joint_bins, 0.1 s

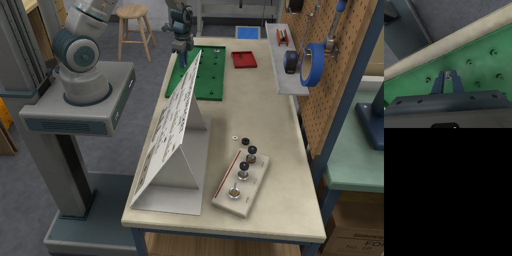R joints -45 38 6 115 -8 27 79, 349 351 851, 0 0 -100, 37 93 0, 17. Torso joints 541. Base. Camera 504 -848 1546, -8 74 -66, 100 9 -1

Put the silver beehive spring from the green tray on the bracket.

135 123 129 129 128 131 122 20 128 128 128 128
